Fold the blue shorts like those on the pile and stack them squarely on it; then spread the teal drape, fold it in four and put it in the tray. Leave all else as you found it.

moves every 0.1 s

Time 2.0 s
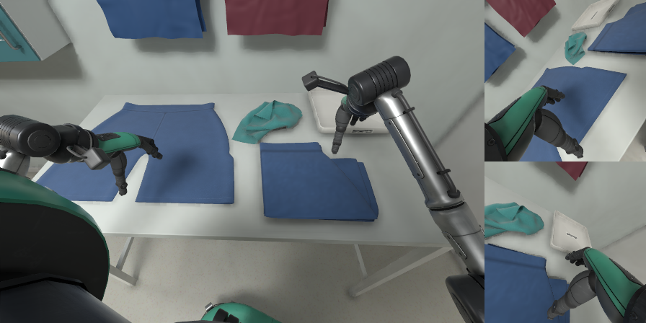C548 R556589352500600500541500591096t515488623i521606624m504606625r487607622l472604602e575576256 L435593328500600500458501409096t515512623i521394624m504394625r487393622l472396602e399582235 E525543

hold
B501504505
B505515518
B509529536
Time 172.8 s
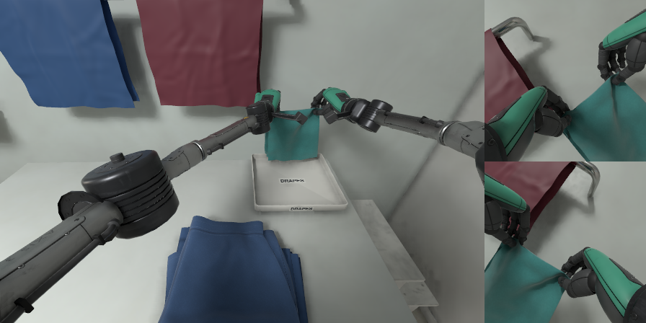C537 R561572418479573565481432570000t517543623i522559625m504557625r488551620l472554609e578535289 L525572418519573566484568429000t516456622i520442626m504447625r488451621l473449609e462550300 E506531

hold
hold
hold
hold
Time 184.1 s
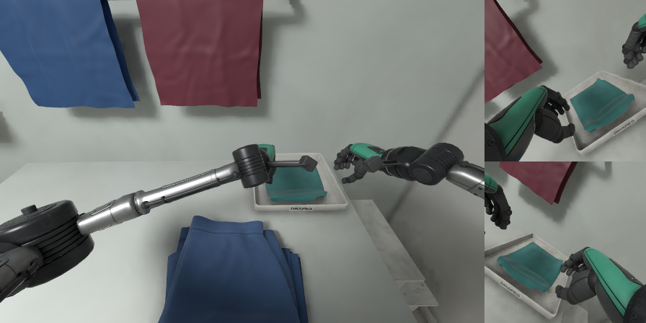C537 R567594362480594528486469594025t515527625i521566625m504568625r487567622l472570609e619554250 L517594361518594529490531406025t515473624i521433625m504433626r487433621l472431609e427568293 E506531

R487524516496497500500t500503499i500498500m500499500r500495500l500494500 L515524516497508499500t500498499i499501500m500501499r500506500l500505500
R488526517496499500500t501513496i500493498m500497499r500496500l501494500 L516527516496505499500t501488496i499506498m500503498r500505500l501504500
R489528517495500500500t500503500i500497500m500496500 L515529516495502500500t500498500i500504500m500503500
R492531512495500500500t500506499i500496499m500497500 L511531513495501500500t500496499i500504499m500503500e519503502
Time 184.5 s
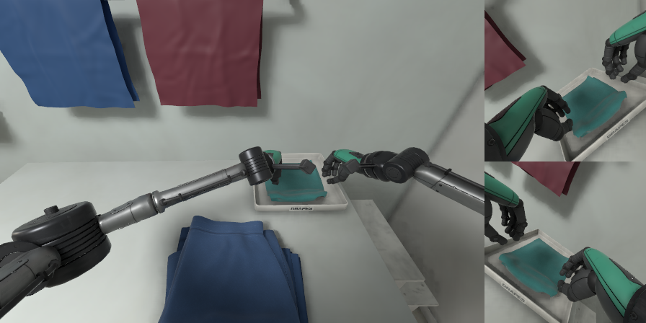C537 R562604368480595522483475595007t516538623i521559625m504562625r487560622l473562610e612558258 L524604368520595522483526405009t516463622i521440624m504439624r487440621l473438609e434570294 E506531

R495531508496500500500t501512496i500493498m500496499 L506532508496500500500t501489496i500506498m501504499l500501500e514504500
R498530503497500500500t499498500i500500501m500498500 L502530503497500500500t499501501i500501500m500501500
R499528499t500504499i500498500m500498500 L501528498498500500500t500497500i500502500m500502500
R500522497t499492503i500503501m500500501 L500522497t499508503i500496502m500500501
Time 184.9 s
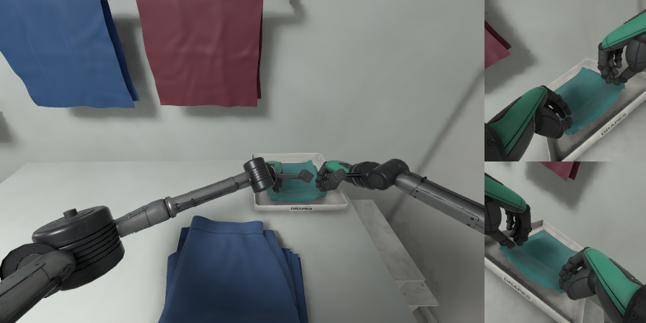C537 R560615370479596517483479596001t516541622i521556625m504559625r487559622l473561609e608562261 L525615370520596517482521404002t516460622i521443624m504442624r487441621l473439609e438572293 E506531

R501516496t500501500i500498499m500499500 L500516497t500499500i500499500m500501500
R500507498t500495502i500503501m500500501 L500508498t501490497i500505499m500503499r500505500l500505500
Lt500500501i500500501m500500501r500502500l500502500
R500500500t500496501i500502501 Lt499505502i500499501m500499501r500499500l500499500
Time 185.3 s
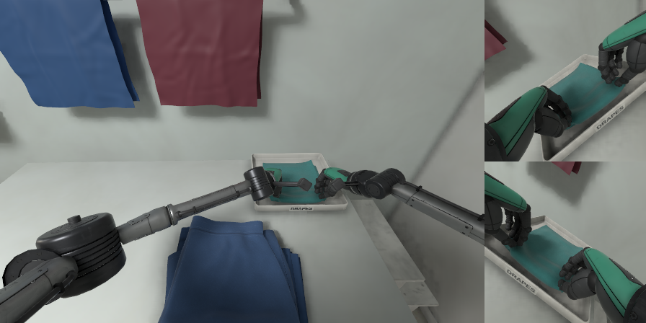C537 R560621369479596517483479596004t515538624i521557625m504558625r487559622l473561609e608564261 L525621369520596517482521404000t516457622i521444624m504444624r487443622l472441609e438574292 E506531

Lt499508502
hold
Lm500499500
R500500500 L500501499
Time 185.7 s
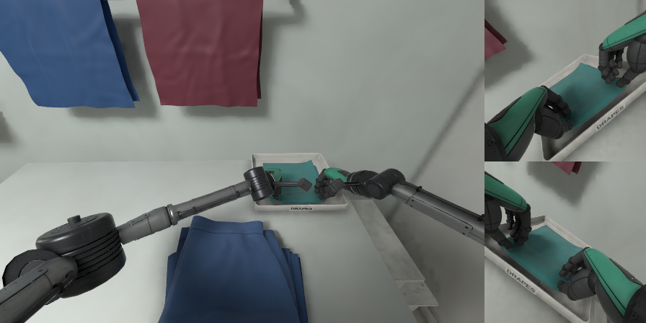C537 R560621369479596517483479596008t515535624i521558626m504558626r487559622l473561609e608564261 L525621369520596517482521404008t515465624i521442625m504442626r487441622l472439609e438574292 E506531

R500501499 L500502499
R499503499 L501503498
R499503498 L501503499
R499503498 L501504498
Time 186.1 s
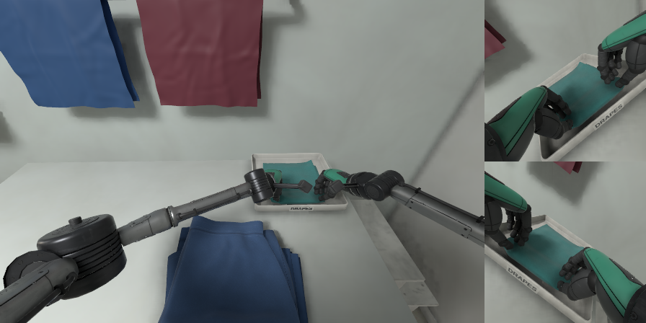C537 R560622369479596517483479596008t515535624i521558626m504558626r487559622l473561609e607565261 L525622369520596517482521404008t515465624i521442625m504442626r487441622l472439609e438574292 E506531

R500503498 L500504499
R500503499 L500503498
R500503499 L500503499
R499503499 L500503499
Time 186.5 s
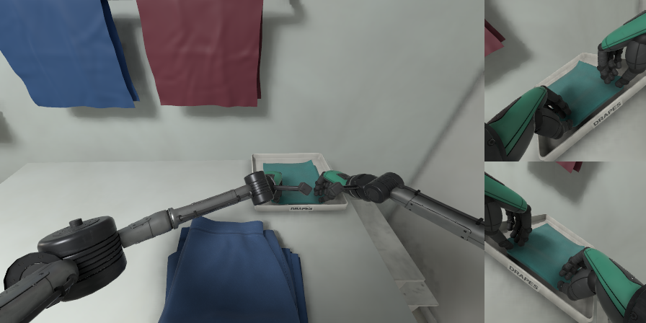C537 R560623368479596517483479596008t515535624i521558626m504558626r487559622l473561609e607565260 L526624368520596517482521404008t515464624i521442625m504441626r487441622l472439609e439575291 E506531

hold
R499502500
Lt500501501
R500502500 L500501500m500500499
R500501500
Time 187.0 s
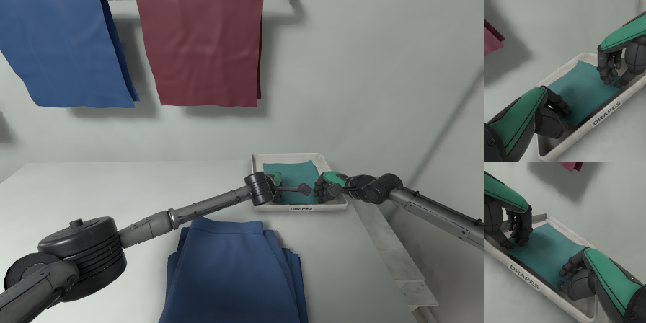C537 R560624368479596517483479596007t515536624i521558626m504558626r487559622l473561609e607565260 L526624368520596517482521404008t515465625i521442625m504442625r487441622l472439609e439575291 E506531

hold
Rr500500499
Rm500500499
Lm500500501
Rt500499501
hold
Rr500500501
R500501500
R500502500 L501502500t501501500
Rr500501500
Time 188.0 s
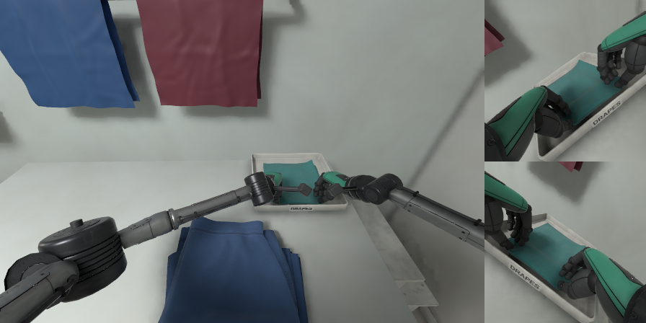C537 R560624368479596517483479596007t515536625i521558626m504558625r487558622l473561609e607566260 L526624368520596517482521404008t515464625i521442625m504442625r487441622l472439609e439575291 E506531

R499502501
R499502501 L500502501t500502500
hold
R500503500
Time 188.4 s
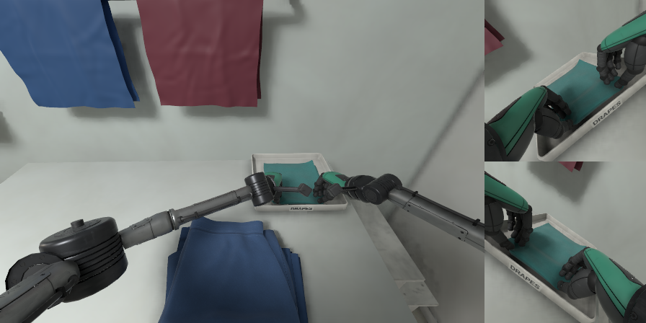C536 R560624369479596517483479596007t515536625i521558626m504558625r487559621l473561609e607566261 L526624369520596517482521404008t515465624i521442625m504442625r487441622l472439609e439575291 E506531

L501503500
Rt500498500
hold
hold
Rt500498500r500499500
Lm500499501
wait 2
R500496500m500500501 L500497500m500498501
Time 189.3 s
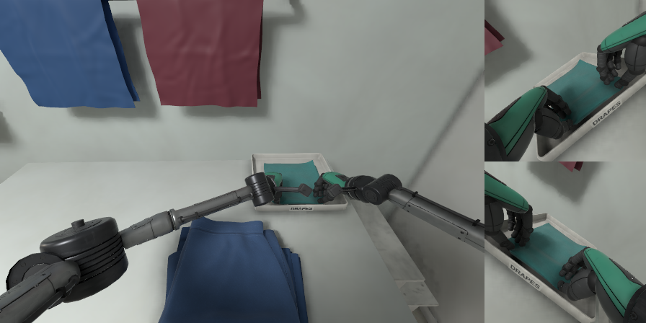C536 R560625369479596517483479596007t515536624i521558626m504558625r487558621l473561609e607566261 L526624369520596517482521404008t515465624i521442625m504442625r487441622l472439609e439575291 E506531

R501489500 L499490500499500499500
R502480500t500498501 L498481500
R503473499t500500501 L497474498
R504469496501500500500t500501500r500501500 L496470496502500500500t500499500m500501499
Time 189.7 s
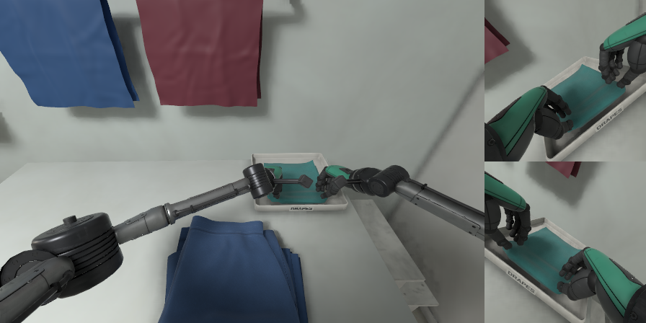C537 R561616368480596517483479596009t515534625i521558626m504558626r488558621l473561609e609563259 L525617368521596517483521404010t515466624i521442625m504440626r487441622l472439609e437574292 E506531

R503470495502500500500 L496471495
R503476495502500500500 L497475495502500500500
R502483496502499500500 L498482496
R502491497 L498491498501500500500e496495502
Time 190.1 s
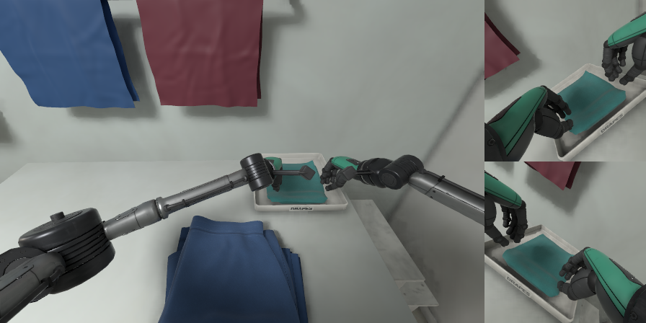C537 R562608366480596520483476596008t515535624i521558626m504558626r487559621l473561609e612560257 L524608366521596519483523404008t515465624i521442625m504442625r487441622l472439609e434572293 E506531

R500496499500500500500
hold
hold
hold
hold
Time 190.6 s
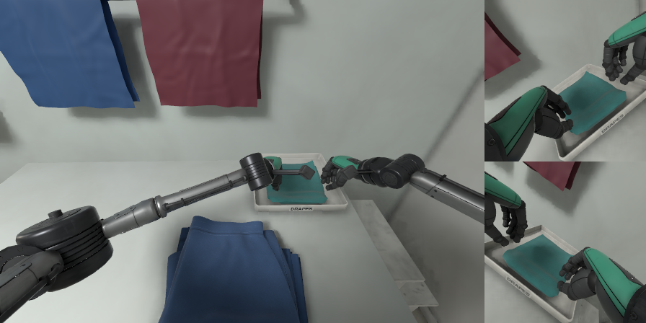C537 R562607366480596520483477596008t515535624i521558626m504558626r487559621l473561609e613560257 L524608366521596520483523404008t515465624i521442625m504442625r487441622l472439609e433571293 E506531

R503493497501501500500t500498500i500502500m500502500r500502500l500503500 L496493497500499500500t500503500i500497500m500497500r500497500l500497500
R505485494501502501500t500492500i500508500m500508500r500508500l500507500 L491485494501498500500t500509500i500491500m500491500r500491500l501493500
R508476490502503501500t500487500i500513500m500511499r500509500l500510500 L485475490502497500500t500514500i500486500m500488500l500491500
R509471487502503501500t500483500i500516500m500517500r500512500l499516500 L480470487503496500500t500517500i500483500m500484500r500488500l500485500
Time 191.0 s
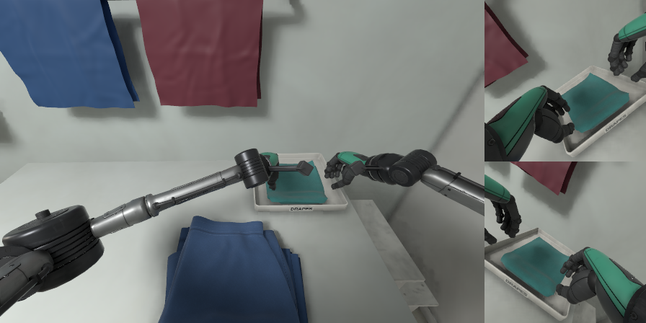C537 R564601363479595522486474596026t515526625i521568626m504567625r487567621l473569610e615558254 L519601363521595522486525404028t515475624i521431625m504432625r487433622l473431610e430570292 E506531

R511468484503504501500t500482500i500518500m500518500r500515500l500517500 L474467485503495499500t500518500i500482500m500483500r500486500l500483500
R511468482503505501500t500482500i500518500m500518500r500520500l500517500 L470468483503495499500t500518500i500482500m500481500r500480500l500480499e470491495
R510472480503504500500t500482500i500518500m500517500r500517501l501515498 L467472482502496501500t500519500i500482500m500482500r501483501l500482497
R509476480502503499500t500482500i500517500m500518500r500516500l500513496 L465475481502497502500t500516500i500484500m500482500r500481500l500484495
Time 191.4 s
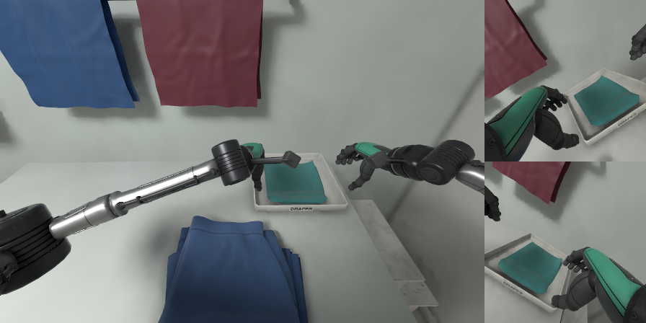C537 R569589356480594528492470595071t515504625i521591626m504590626r487589622l473591609e621553246 L507589357519594527492529405074t515497625i521408626m504409625r488412622l472407608e418567290 E506531

R509478480501502498500t500482499i500514500m500519500r500518500l500514494 L463478481501498502500t500515499i500486499m500483500r500480500l501490495
R508479480501502498500t500487498i500509499r500513499l500509496 L462479481501498503500t500512498m500487500l500492496
R508480480501502498500i500507498r500509499 L460480481501498503500m500493500l499493497
R507482479501502498500r500505500l499505497 L459481480501498503500i500496499r500497499
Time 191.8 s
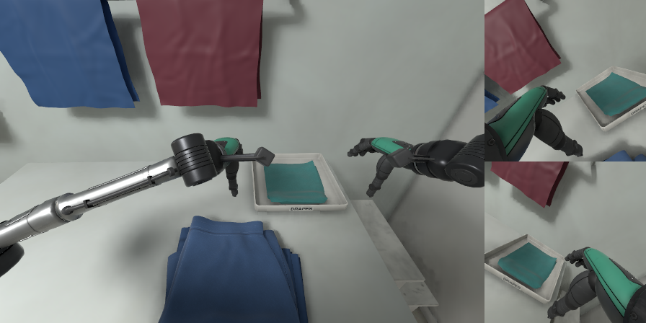C537 R572581348484594530494468595096t515488623i521604625m504606626r487604621l473601604e624548238 L492581349516594530494531405096t515511623i521397625m504394625r487394622l472398603e405564285 E506531

R507483479501502498500 L457483479501498503500e462482478
R506485478501502497500r500502500 L455484480501498503500t500501500
R506486478501502497500 L453486480501498503500
R505489478501502498500 L453489479501498503500
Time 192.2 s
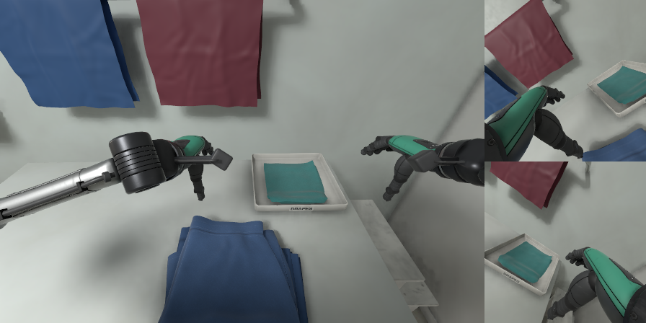C537 R575575340488594532496467594096t515488623i521606624m504606626r487607622l473602603e627542229 L474575341512594532496533406096t515512623i521394624m504394625r487393621l472397603e390557274 E506531

R504492479501502498500 L455492480501498502500
R503494480501502498500 L458495482500498502500
R503497484 L466497486500498502500
R502499489500501499500 L475498491
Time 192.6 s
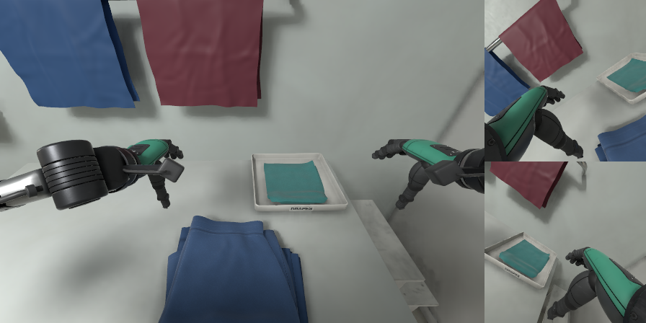C536 R576573333491594534497465594096t515488623i521606624m504606626r487607622l473602603e628536222 L460573335509594534497534406096t515512623i521394624m504394625r487393621l472397603e378546258 E506531

R501500494 L487500496
L495500499
hold
hold
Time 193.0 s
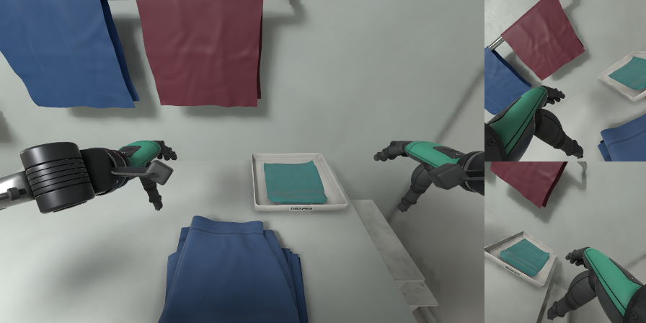C537 R577573331492594534498466594096t515488623i521606624m504606626r487607622l473603603e628535220 L456573333508594533497534406096t515512623i521394624m504394625r487393621l472397603e376543254 E506531

hold
hold
hold
hold
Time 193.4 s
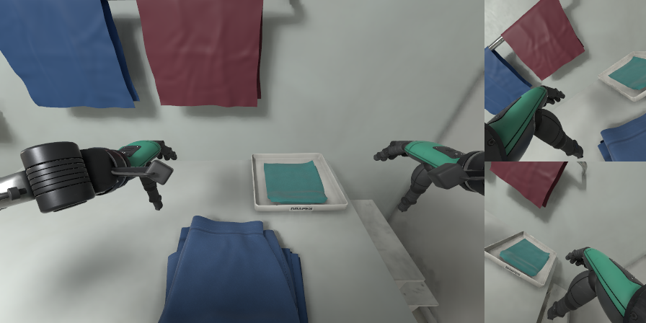C537 R577573331492594534498466594096t515488623i521606624m504606626r487607622l472603603e628535220 L456573333508594533497534406096t515512623i521394624m504394625r487393621l472397603e376543254 E506531

hold
hold
hold
hold
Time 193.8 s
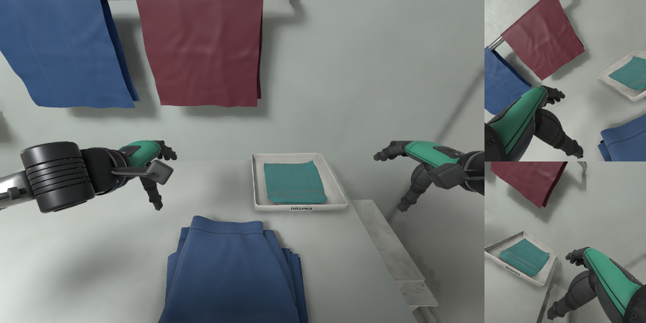C537 R577573331492594534498466594096t515488623i521606624m504606626r487607622l472603603e628535220 L456573333508594533497534406096t515512623i521394624m504394625r487393621l472397603e376543254 E506531

done
